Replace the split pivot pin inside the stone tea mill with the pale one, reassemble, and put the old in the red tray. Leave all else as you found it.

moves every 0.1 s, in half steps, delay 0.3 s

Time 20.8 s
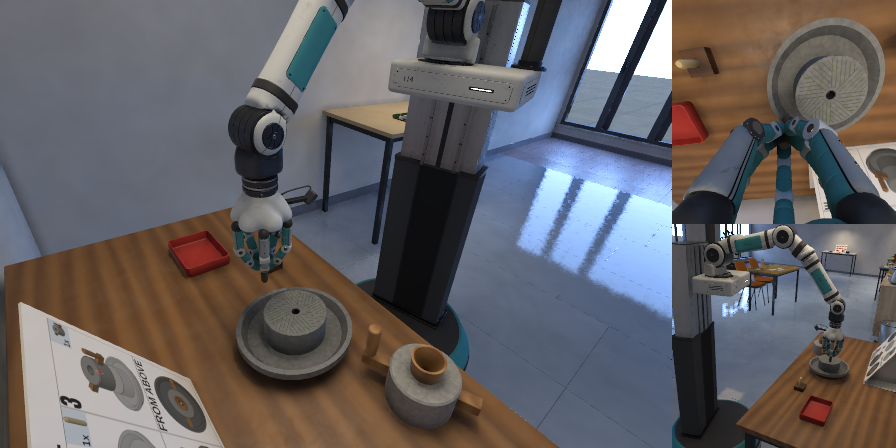C530 R465598393501600500460500409009t500489647i511496647m508510646r492511647l488496646e513461445

R431528554500516500500
R443546547500512500500
R462566532501508502500
R476574519500506503500
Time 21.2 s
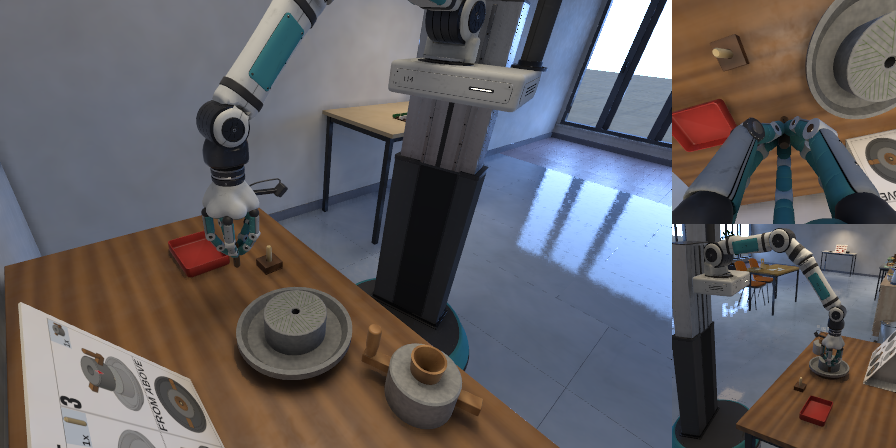C530 R448601405501600500448500415009t500489647i511496647m508510646r492511647l488496646e504467452

R490564510
R498546504
R503526500
R503510500
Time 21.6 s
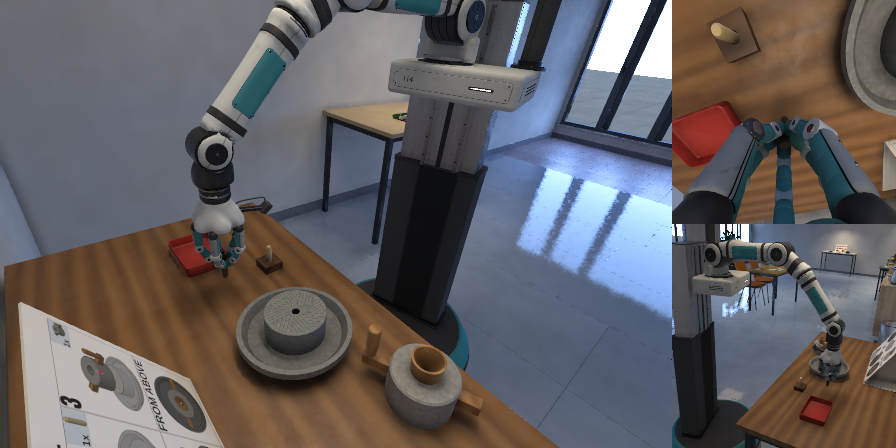C530 R442616410500600500444500417009t500489647i511496647m508510646r492511647l488496646e500481454

hold
R501498502
hold
hold
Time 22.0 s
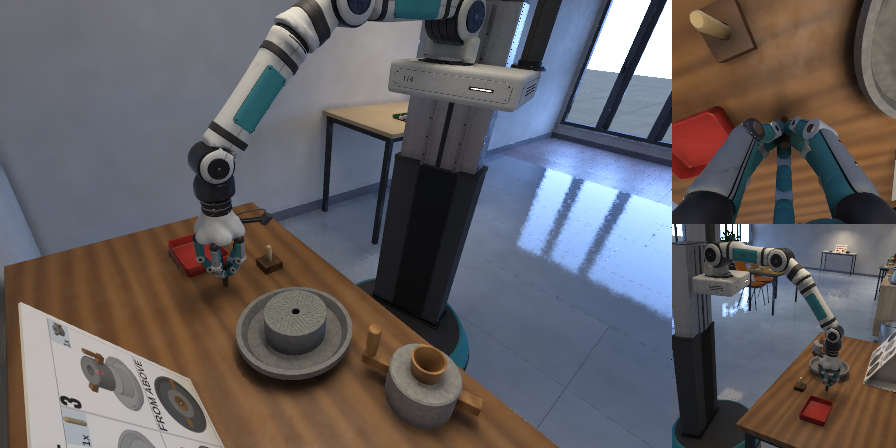C530 R442620410500600500444500417009t500489647i511496647m508510646r492511647l488496646e500484454

R501506502
R501514502
R501518502
R501514502
R501510502m490488490r509486490l514505491
hold
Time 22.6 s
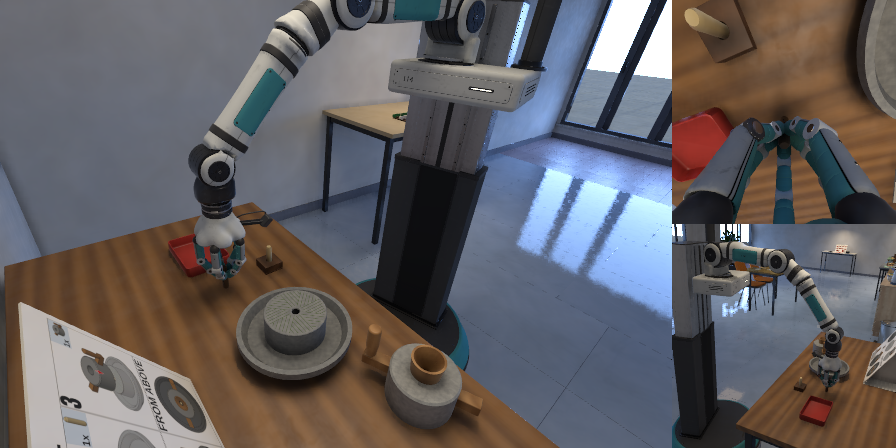C530 R442622410500600500444500417009t500489647i511496647m508510646r492511647l488496646e500487454

R501500502
Ri485505491
hold
hold
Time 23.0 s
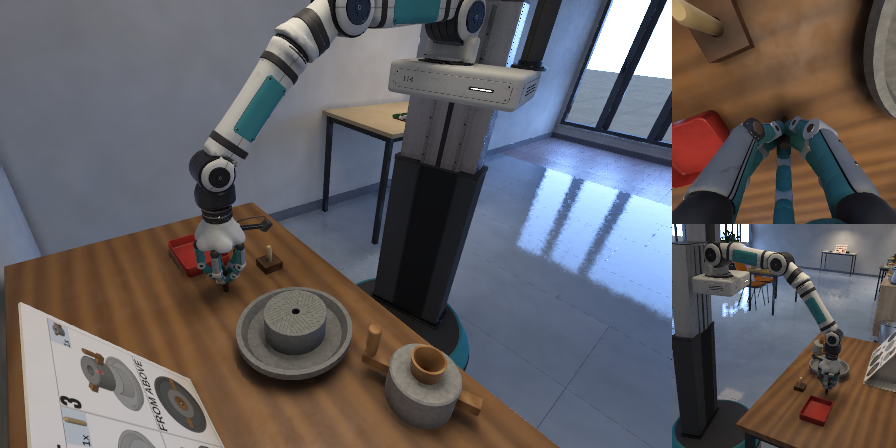C530 R442624410500600500444500417009t500489647i511496647m507510646r492510647l488496646e500489454

Rt500506497i492503496m495494496r505493496l507503496
Rt500499500i499500500m500499500r500499500l501500500
Ri501500500m500501500r500501500l499500500
hold
Rt500500499i501500499m500501499r500501499l499500499
Rt500499499m501501499r499501499
Rt500495500i505498500m503504500r497504500l495498500
Rt500490500i509497500m506508500r495507500l491497500
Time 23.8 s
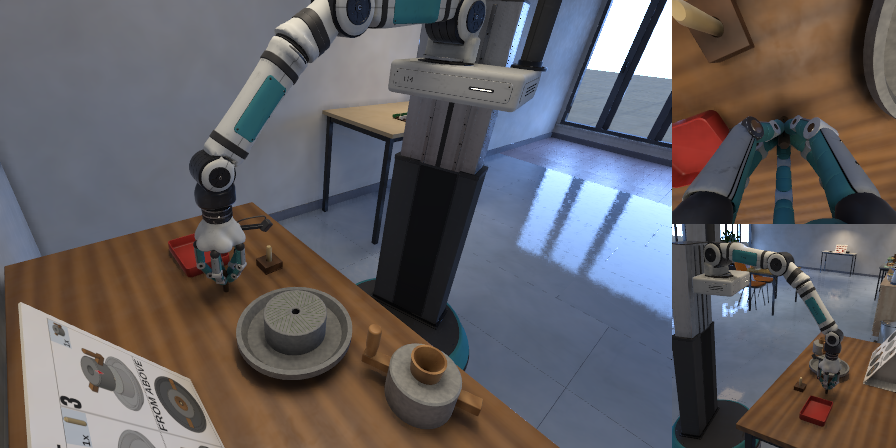C530 R442624410500600500444500417012t500487647i513496647m508512647r491512647l487496647e500489454

Rt500490500i509497500r495507500l491497500
hold
Rm501501501r499502500
hold
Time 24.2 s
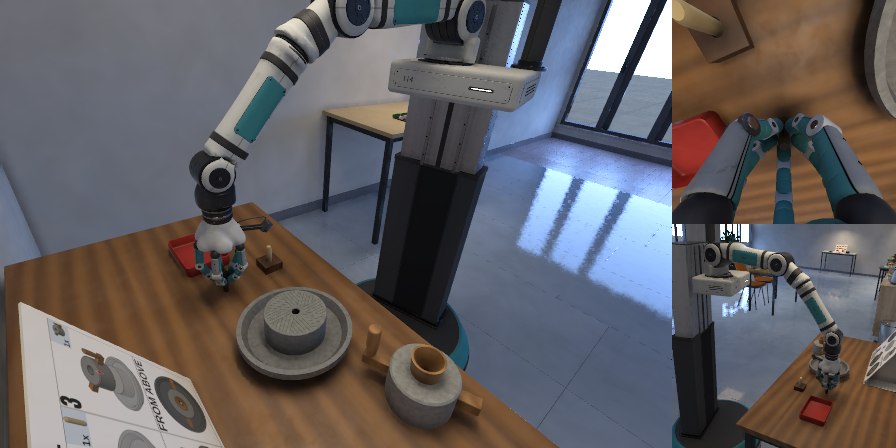C530 R442624410500600500444500417024t500480647i518494647m512517646r488516646l481494646e500489454

hold
hold
R501476502
R504454505
R516440520
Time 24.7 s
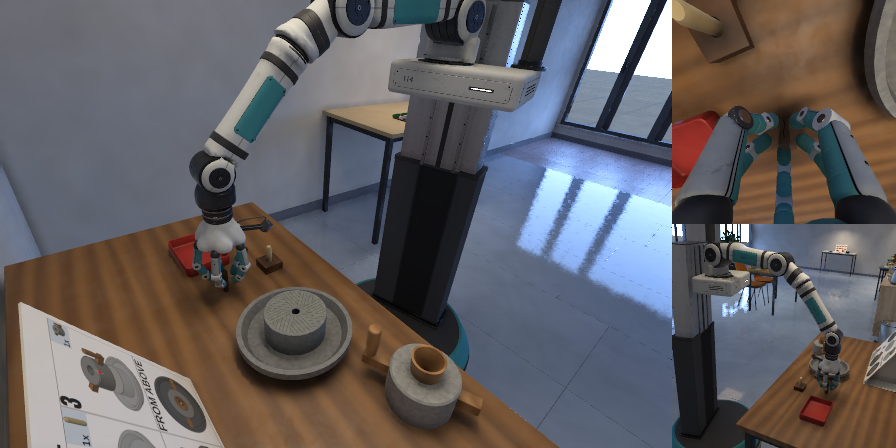C530 R442624410500600500444500417032t500476646i523493647m514519647r486519646l477493646e500489454

R532440541500502500500
R547452560500504500500
R560474573500506497500
R562492579500506497500
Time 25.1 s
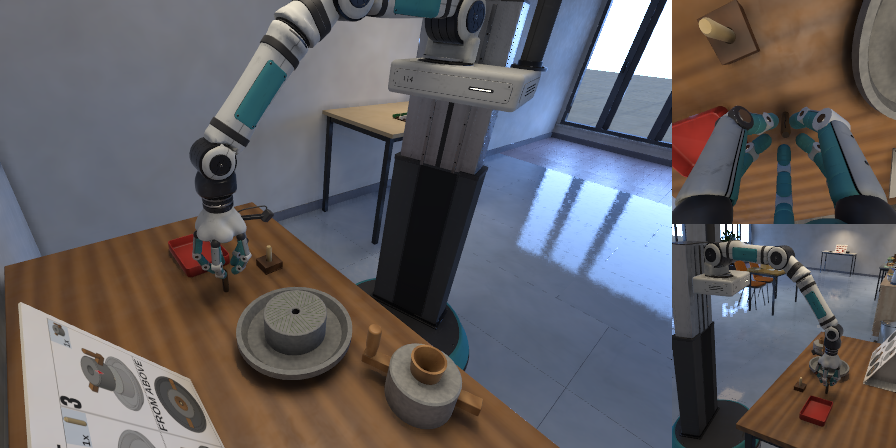C530 R444615413499600500444500417032t500476646i523493647m514519647r486519646l477493646e500473455

R558498574500504500500
R547498560500504500500
R533498542
R519498524502502499500
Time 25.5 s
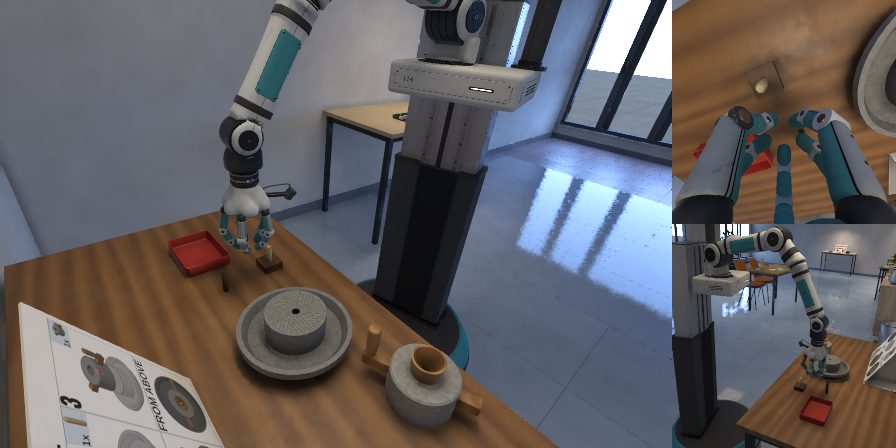C530 R456610428500600499441499420032t500476646i523493647m514519647r486519646l477493646e501459460

hold
R502498503
hold
hold
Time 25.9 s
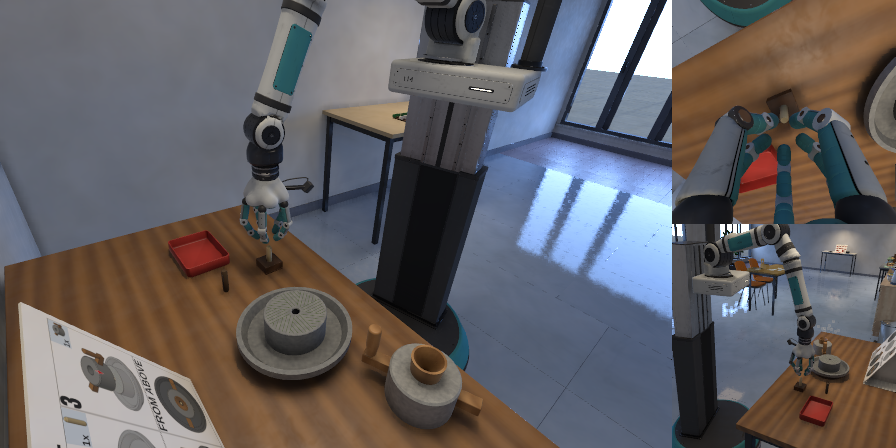C530 R462610436500600500439500421032t500476646i523493647m514519647r486519646l477493646e501456461

hold
R502514499
R503530498
R503540498
R502542499t500501500i498500500m499498500r501499500l501500501
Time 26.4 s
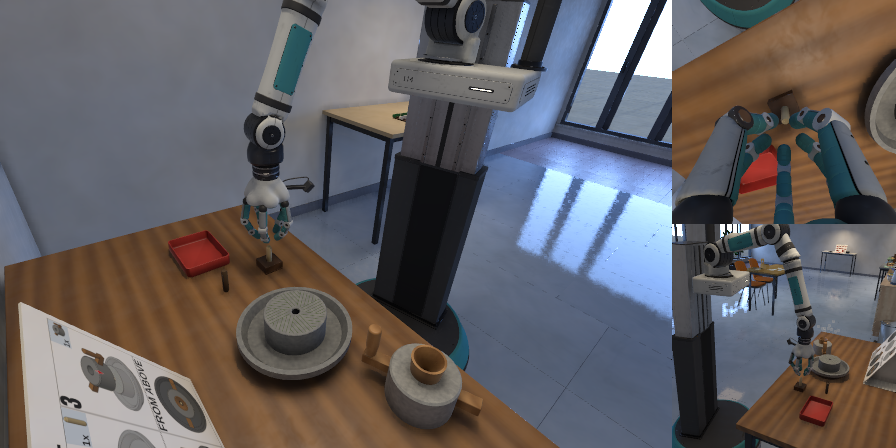C530 R463611436500600500439500421032t500476646i523493647m514519647r486519646l477493646e501457461

R501540502t500505500i495501500m497496500r503496500l504501501
R501532502m497496500
R501518502t500505500i496502500r503496500l505502500
R501504502t500502499i496502498m497496498r502497498l505502498
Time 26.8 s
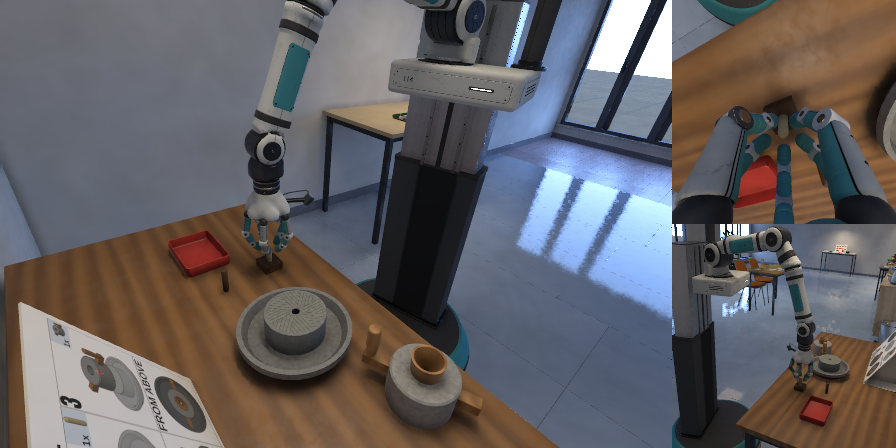C530 R463620435500600500439500421029t500477646i521493647m513518647r487518646l477493647e499465460

Rt500506497i491503496m494492495r505493496l510503495
Rt500502500i498501500m499498500r501498500l503501500
Rt500503501i498500501m499498501r501499501l502501501
Ri504499502m502504502r500500502l496499502
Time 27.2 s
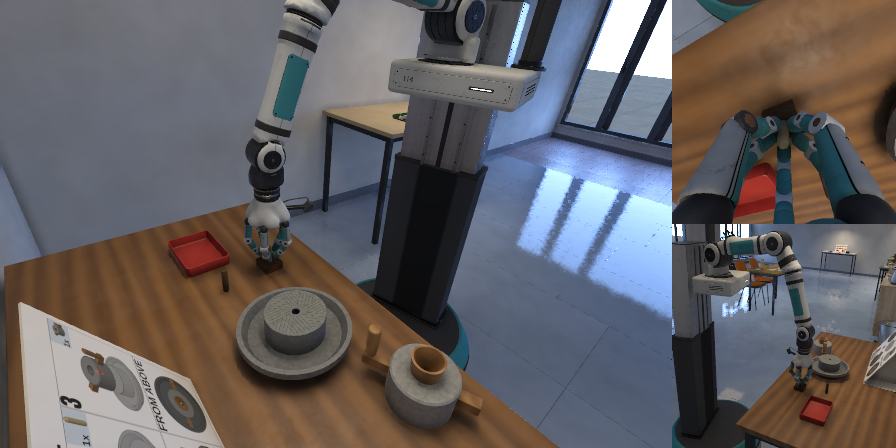C530 R463623435500600500439500421017t500482645i516495645m509513645r490513645l484495645e498467459

Rt500503501r502498501
Rt500504500r502497500
Rt500505500r503496500
Rt500501499i498500499m499498499r501498499l502501499
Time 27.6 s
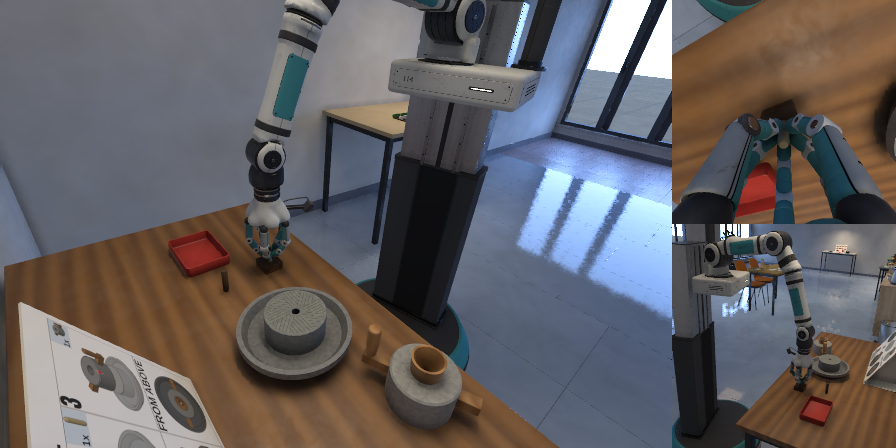C530 R463623435500600500439500421015t500485647i516495646m509513646r491512646l484495646e498467459

Rt500504497i493502497m496494497r504494496l507502497
Rt500505496i491503496m495492496r505492494l510503496
Rt500506496l508502496
Rt500507496i493502496m496494496r505492494l506502496
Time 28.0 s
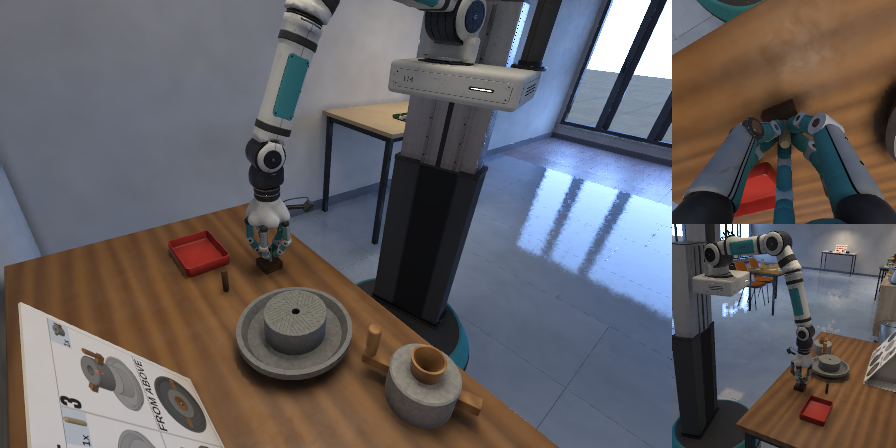C530 R463623435500600500439500421012t500487647i515495646m509513646r493511647l484495646e498467459

hold
Rl505502497
R501496502r505492495
R501480502
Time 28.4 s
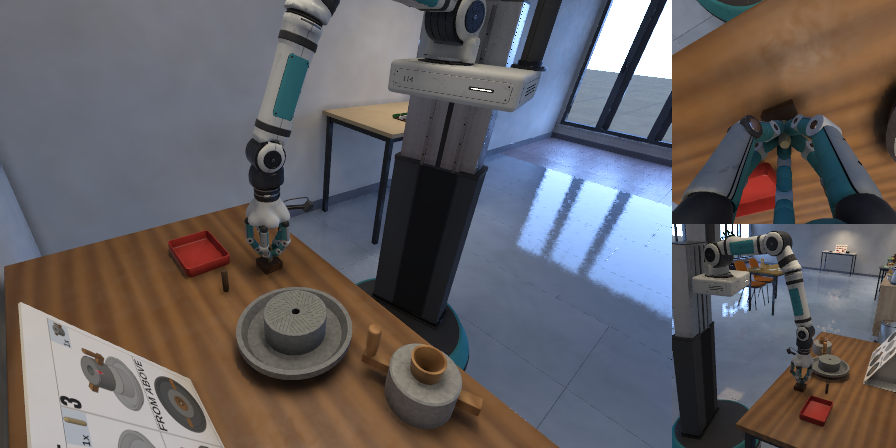C530 R463623435500600500439500421010t500487646i513496645m508511645r493510646l488496644e498467459

R501460502
R500442500
R503430498500498500500
R509418483500494500500
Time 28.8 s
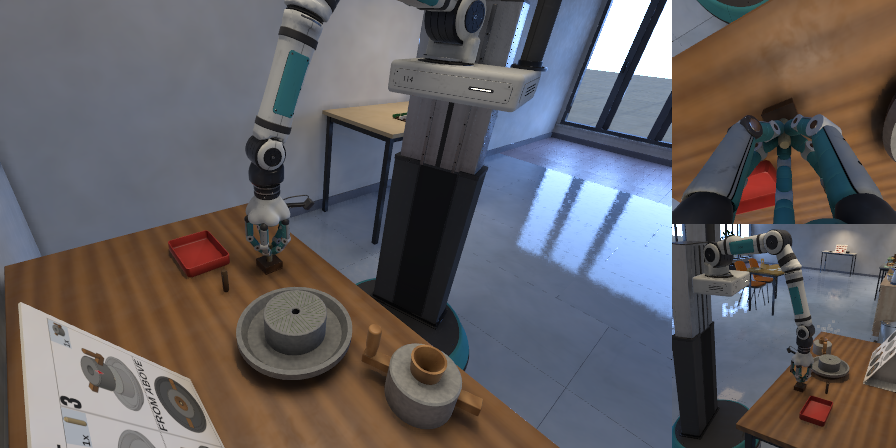C530 R463619435500600500439500421010t500487646i513496645m507511645r493510646l488496644e499463460

R516414465500492500500
R524430440500486500500t500508496i492503496m495493496r506490494l507502496
R532454421502482499500t500509495i491503495m494492495r507489493l509503495
R536476410502480499500t500508496i492503496m495493496r506490494l507502496
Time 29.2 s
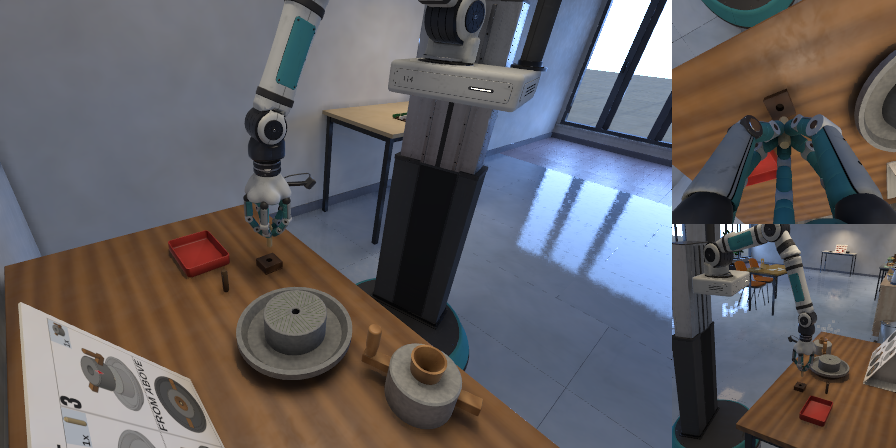C530 R464602431500600500442499419010t500487646i513496645m507511645r493510646l488496644e505450460

R538490406500480500500t500507496i494502496m496495496r505492495l505502497
R538496406499480498500
R538498406499480498500
R538498406498482501500t500507497
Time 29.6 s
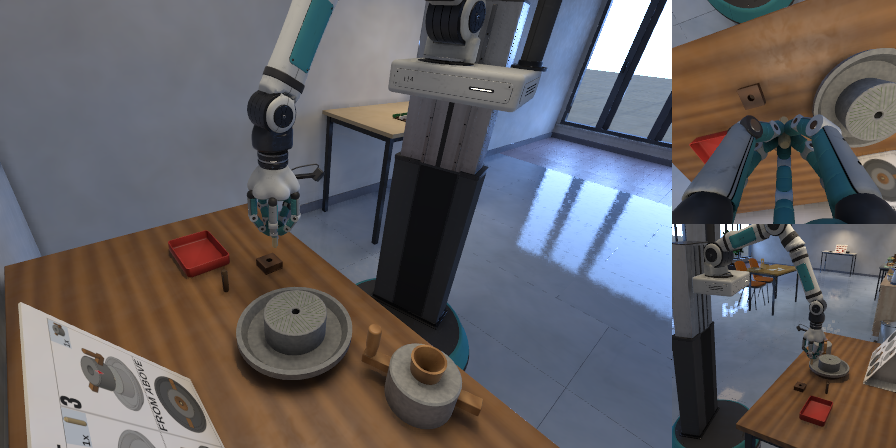C530 R472596412500600501454500411009t500488646i513496645m507511645r493510646l488496644e513448452

R538498406498482501500
R538502412499484498500
R534506420499486498500
R524516440498490501500
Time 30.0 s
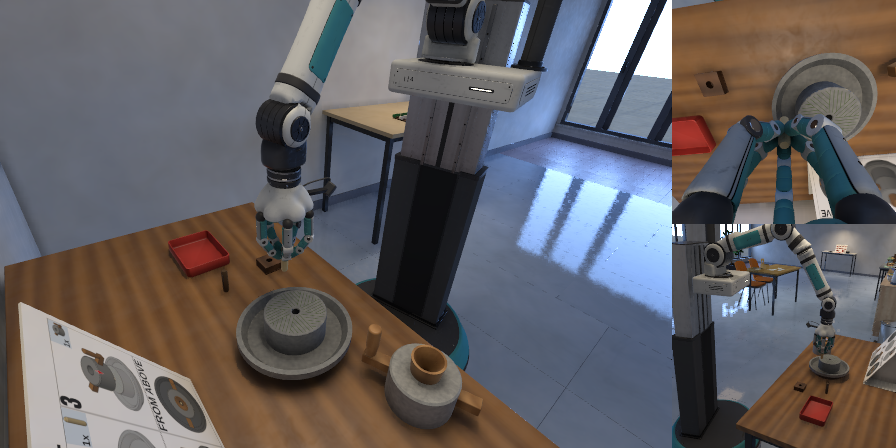C530 R480596392500600500467500405009t500488646i513496644m507511644r493510646l488496644e520454442

R514522463498494501500
R508516484499496498500
R503506495
hold
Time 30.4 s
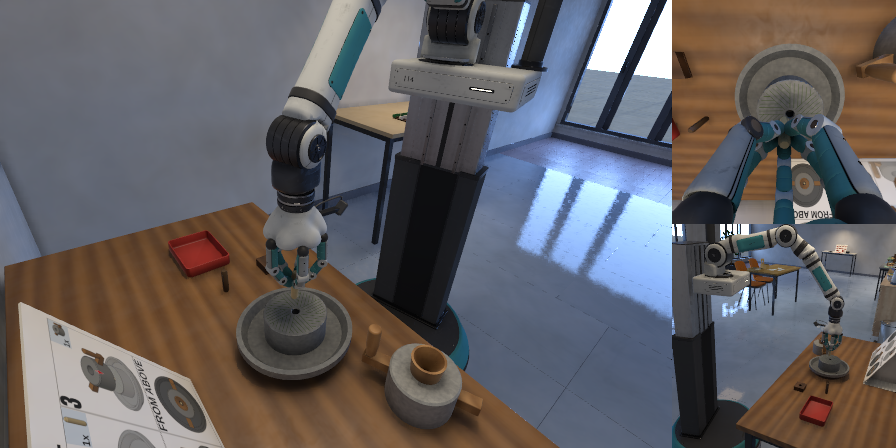C530 R486599378500600501475500403009t500488646i513496645m507511644r493510646l488496644e524462436

R500498503
R500498503498500501500
hold
hold
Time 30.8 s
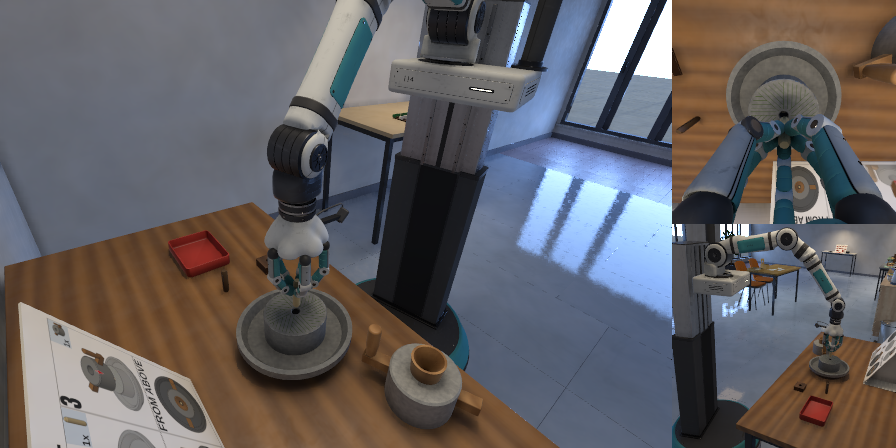C530 R486600377500600500476500403009t500488646i513496645m507511644r493510646l488496644e524463436

hold
R497502502502500499500
R497506502t500507496m497494497r504491495
R497508502502500499500
R498506501502500499500
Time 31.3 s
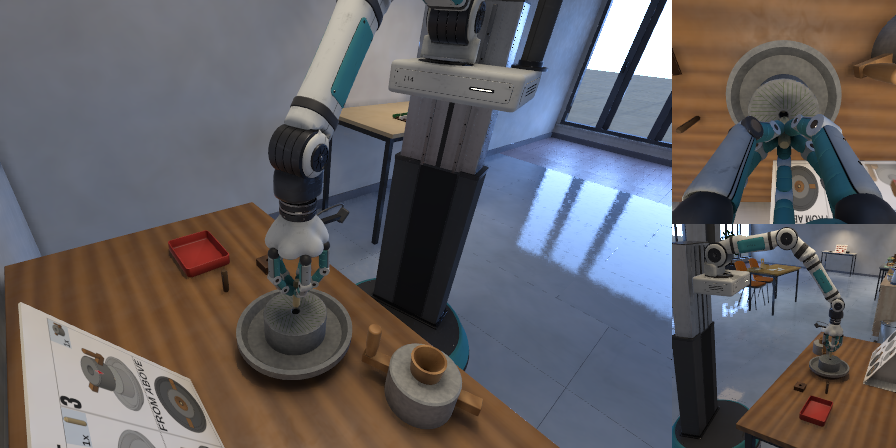C530 R486600377500600500476500403009t500488646i513496645m507511644r493510646l488496644e524463436

R498508501
R500510503
R500508503
R500506503
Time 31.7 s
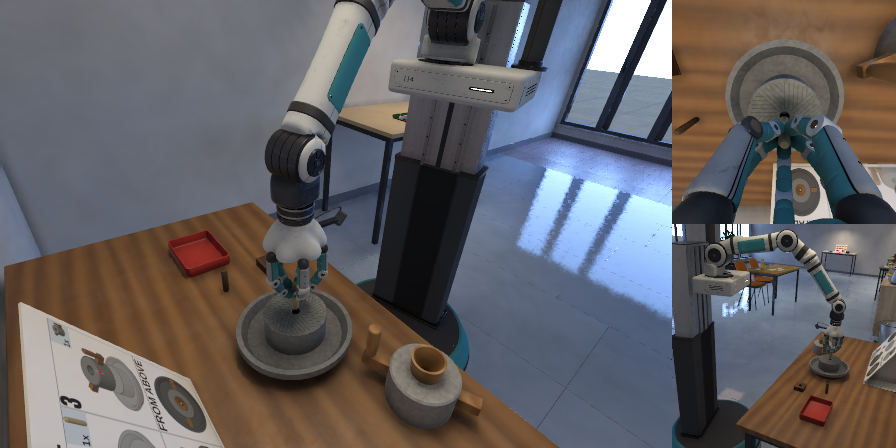C530 R486602376501600502476502403009t500488646i513496645m508511645r493510646l488496644e523466435

R500508503
R500510503
R500508503
R500508503
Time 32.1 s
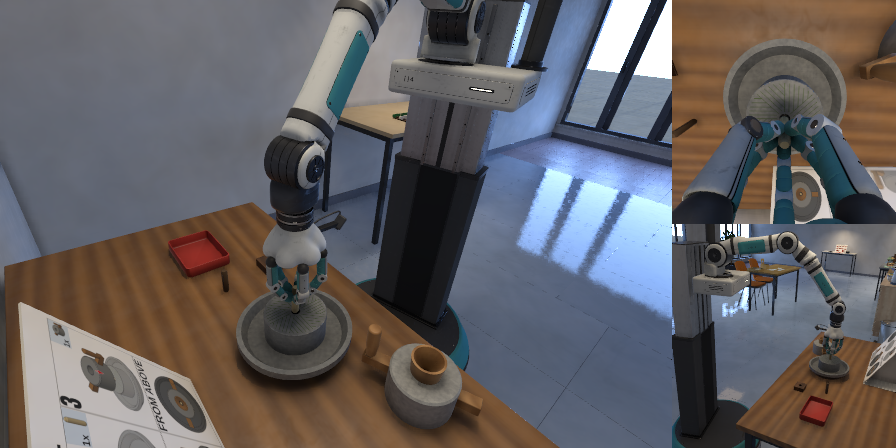C530 R486604377501600502476502403009t500488646i513496645m508511645r493510646l488496644e523468435

R500508503
R500508503
R500508503
R500508503
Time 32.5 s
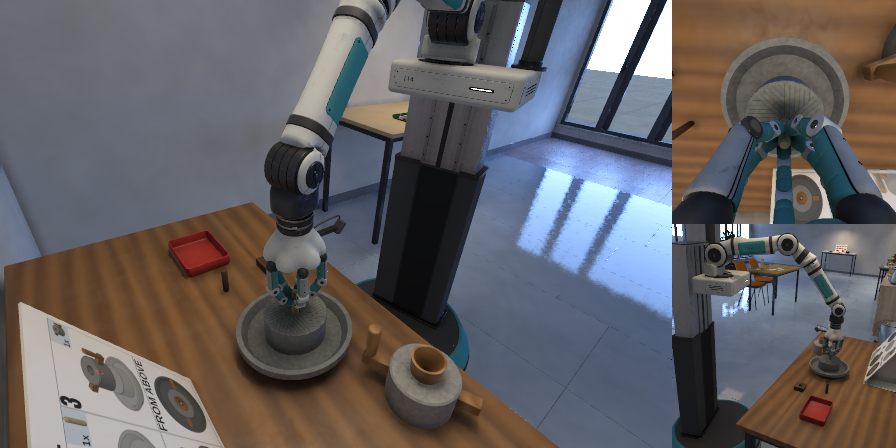C530 R486607377501600502476502403009t500488646i513496644m508511645r493510646l488496644e523470434

R500508503
R498508501
hold
R500500503
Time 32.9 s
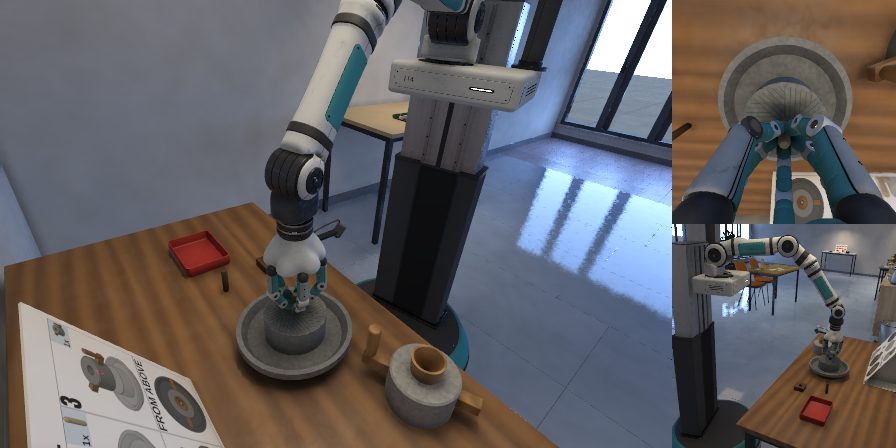C530 R486609377501600502476502403009t500488646i513496644m508511645r493510646l488496644e523472434

Ri494501498m496494497
hold
Rt500506497i495501498m497496497r503493496l504501498
Rt500502499i498501499m499499499r501498499l501500499
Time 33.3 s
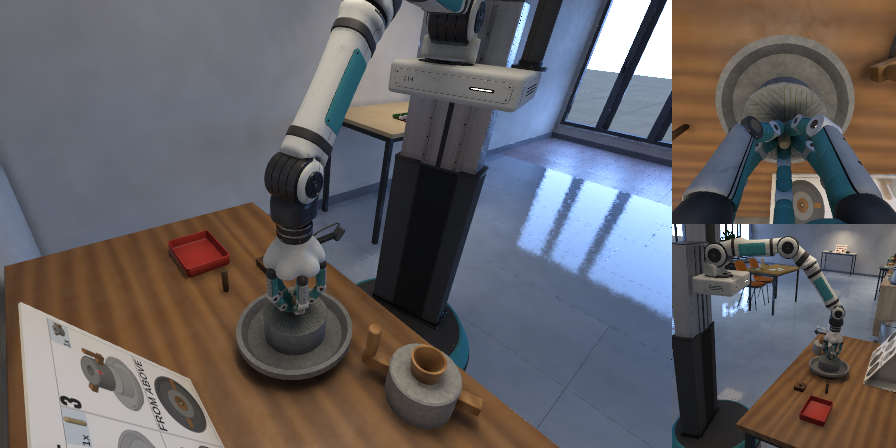C530 R486610377501600502476502403009t500488646i513496644m508511645r493510646l488496644e523472434

Rt500499500i500500499m501500500r500501500l499500500
Ri501500499m501501500
Rt500499500r499501500l499500500
Ri501500500m501501500
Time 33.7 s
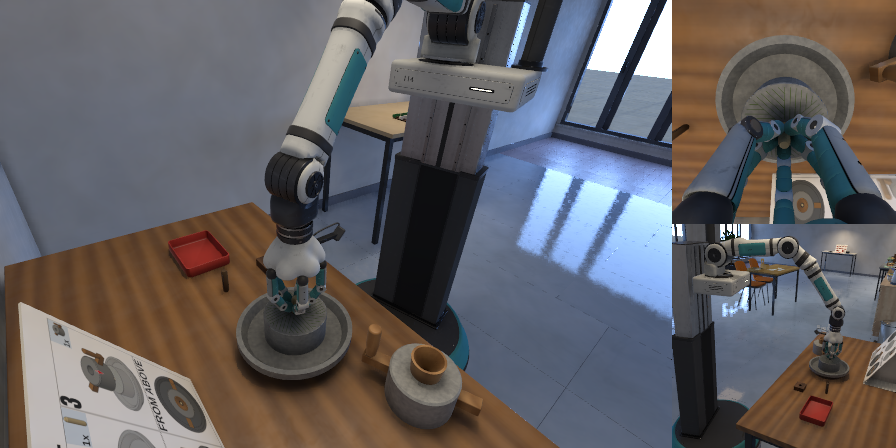C530 R486610377501600502476502403011t500487647i513496645m508512645r492511646l487496644e523472434

Rt500497500i503499500m502503500r498502500l497499500
Rt500492500i508497501m504506501r495506500l493497501
Rt500491500i509497501m505507501r495507500l491497501
Ri507498502m504505501l493498502
Ri503499501
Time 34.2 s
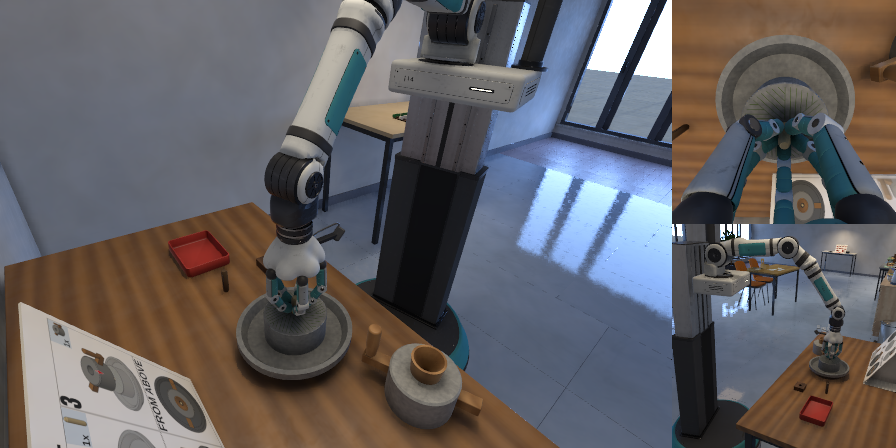C530 R485610377501600502476502403016t500484647i515495645m510514645r491512646l485495644e523472434

hold
hold
hold
R501474502t500496500i503499500m502503500r497503500l496499500
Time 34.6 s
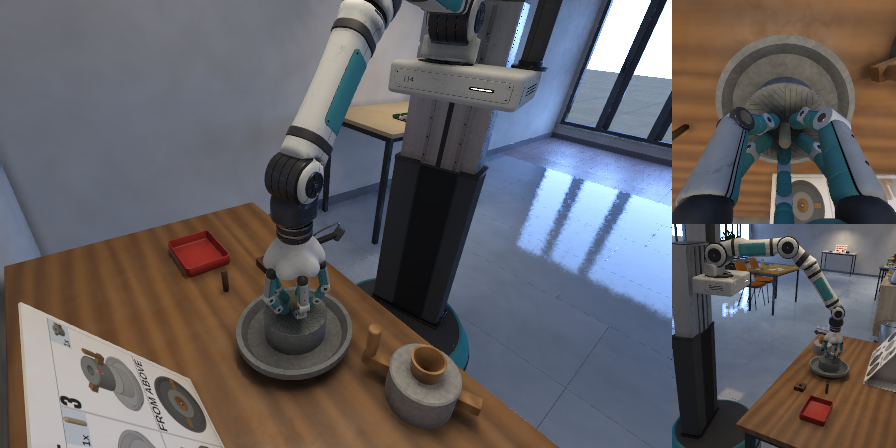C530 R486610377501600502476502403031t500476647i523492646m514519646r486519646l478493646e523472434

R507450499t500493500i507498500m504506500r495506500l493497500
R534440486500494500500t500490500i510497500m506508500r494509500l490497500
R566448474500486500500t500489500i511497500m507509500r493510500l489496500
R587468462500482500500t500489500i511496500m507510500r493510500l489496500
R596488457500480500500t500489500i511496500m507510500r493510500l488496500
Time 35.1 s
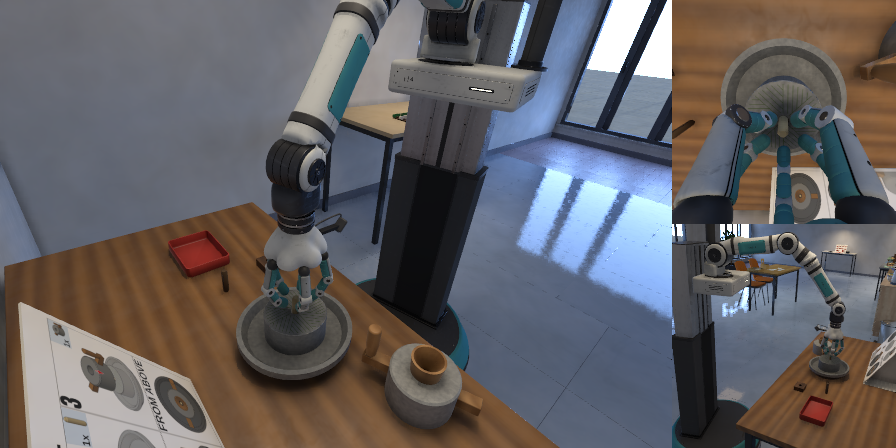C530 R489602375501600501478502403043t500470647i528491646m517524646r483524646l472491646e525465434

R599500455500480500500t500488500i512496500m507510500r493510500l488496500
R598502456499480498500t500488500i512496500m507510500r493510500l488496500
R599504458497480500500t500488500i512496500m507510500r493510500l489496500
R599502458497480500500t500489500i511496500m507510500r493510500l489496500
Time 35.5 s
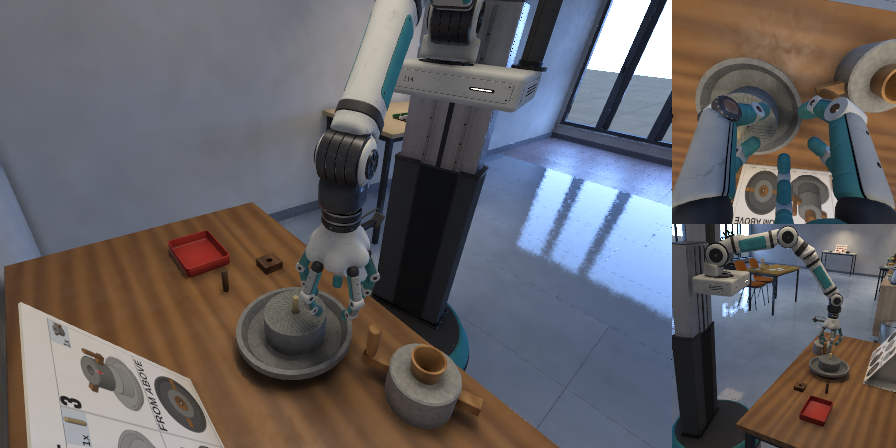C530 R509598366500600502492502400071t500456647i541486646m525535646r475535646l459486646e537461429

R599502458499480498500t500489500i511496500m507510500r493510500l489496500
R595502459499480498500t500489500i511496500m507510500r493510500l488497500
R578502467497484500500t500489500i512497500m507510500r493510500l488497500
R554500478498490501500t500489500i512497500m507510500r493510500l488497500
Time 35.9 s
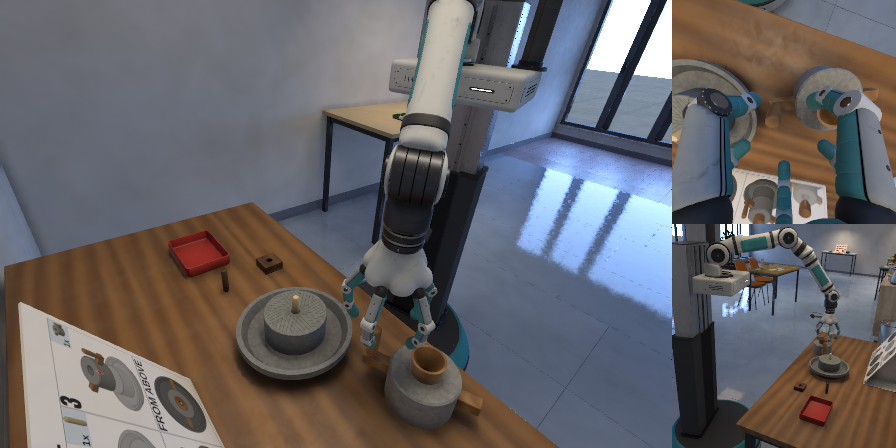C530 R531600356500600501507501400099t500442647i554482646m533547646r466547646l446482646e549464425

R528498491500494500500t500489500i512497500m507509500r493509500l489496500
R510498497t500490500i509497500m506508500r494508500l491497500
Ri506498500
Rl497499500
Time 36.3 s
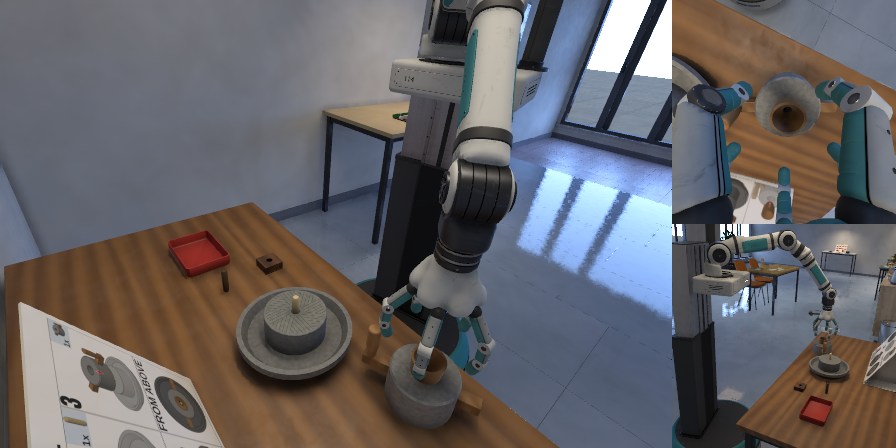C530 R543600350499600500516501401128t500428647i568478647m542558647r458558647l432478647e556466422

hold
hold
R500518503
R500540503499502498500
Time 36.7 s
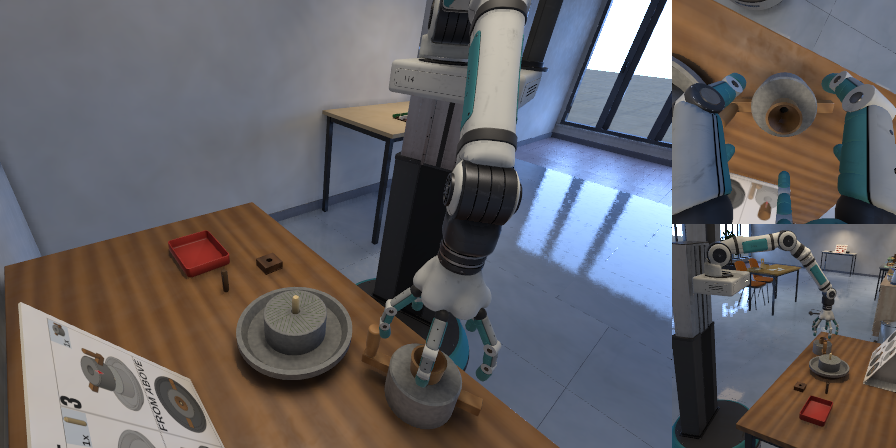C530 R543600350500600500516500401140t500422647i574476647m545563647r454563647l426476647e556466422

R500564503
R500572500
R500570503
R500556503t500503500i498500500m499498500r501499500l501500500
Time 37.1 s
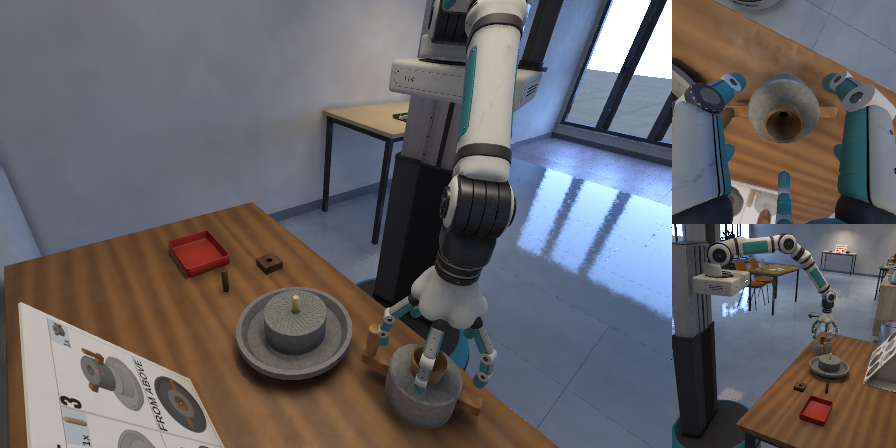C530 R544608350500600500515500401140t500422647i574476647m545563647r454563647l426476647e555473421

R500544503t500506500i495501500m497496500r503496500l504501500
R500536503m497496500
R500520503i496501500m498497500r503496500l504501500
Rt500499500i499501500r500499500l501500500
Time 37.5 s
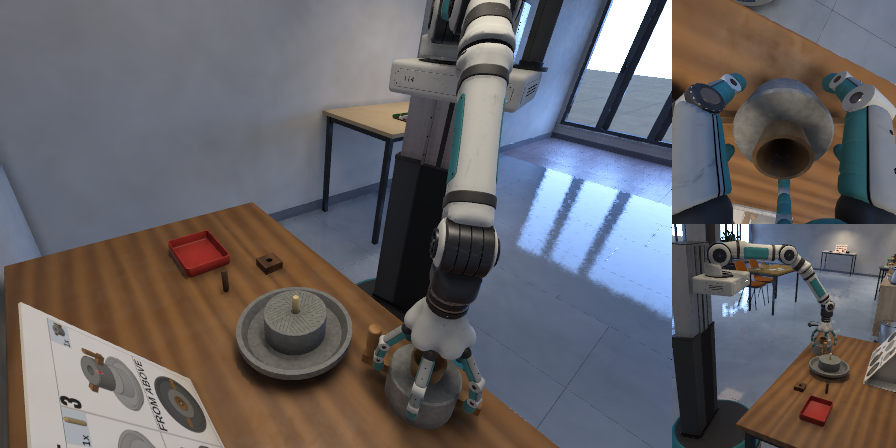C530 R544622350500600500515500401136t500424647i572476647m545562647r455562647l427476647e555486420

Rt500507501i486505501m491488501r508488501l514504501
Rt500498500i499501500m499499500r501499500l501500500
Rt500501500i497501500m499498500r502498500l502501500
Rt500502499i499500499m500499499r499502499l501501499
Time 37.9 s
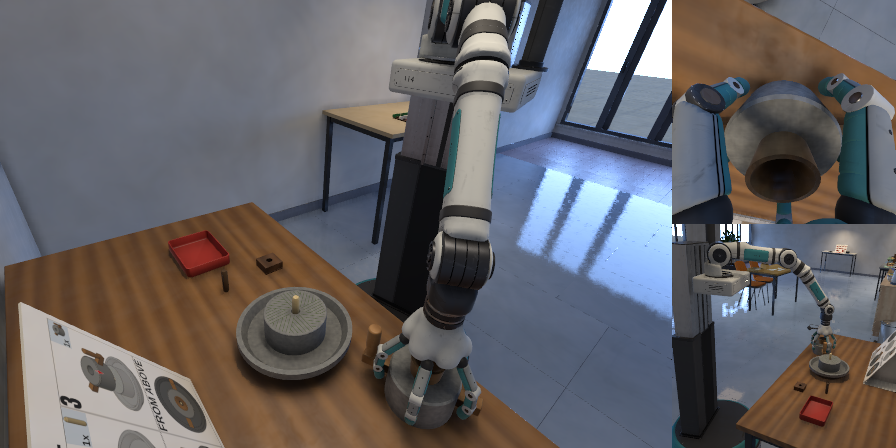C530 R544625350500600500515500401127t500428647i567478647m541557647r458557647l432478647e555489420

Rt500508500i493502500m496494500l506502500
Rt500510500i490503500m494492500l510503500
Rt500511500i499500500m497496500l504501500
Rt500506500i489504500m493490500r508489501l511504500
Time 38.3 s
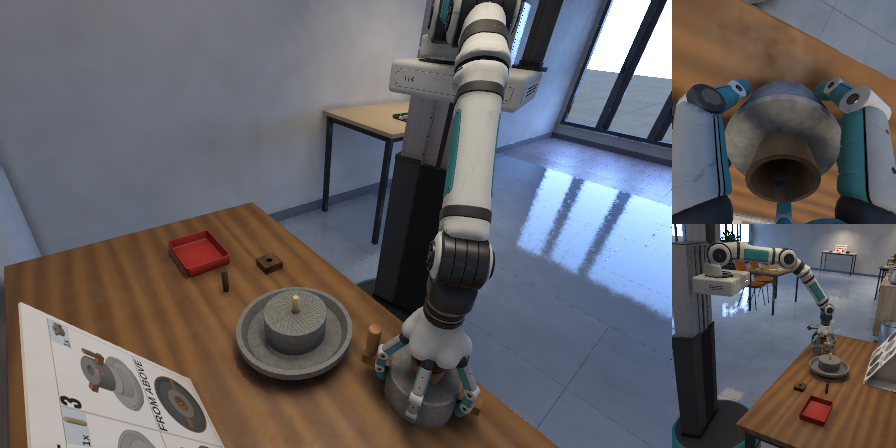C530 R544625350500600500515500401119t500432647i562480647m538553647r460556647l437479647e555488420

Rt500520498i469510495m481473495r520472497l531510495
Rt500534493i451515485m470458485r530458488l549515486
Rt500537492i448516482m468457482r531457485l551517483
Rr530458486
Rm469458483
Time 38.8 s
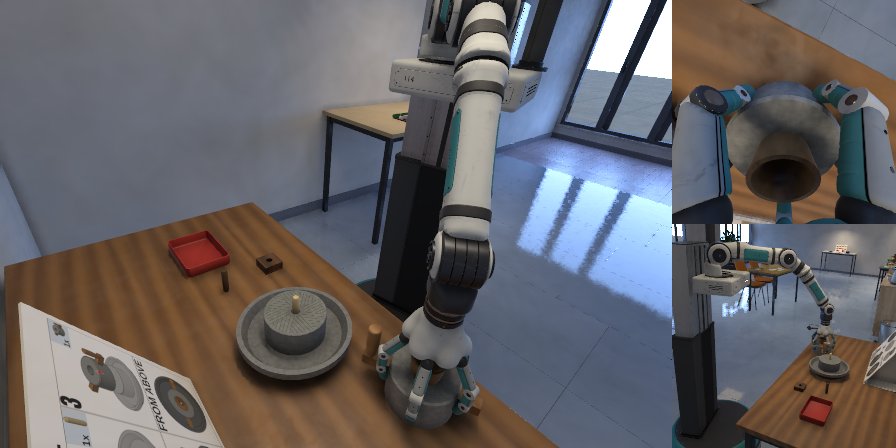C530 R544625350500600500515500401111t500436647i559481647m536550647r462553647l440480647e555488420

Ri449515483m469457483
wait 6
R498474501
R498450501
R497412500i450515483m469458483r531457485l550517484
R494374502498502501500
R483366508498504501500
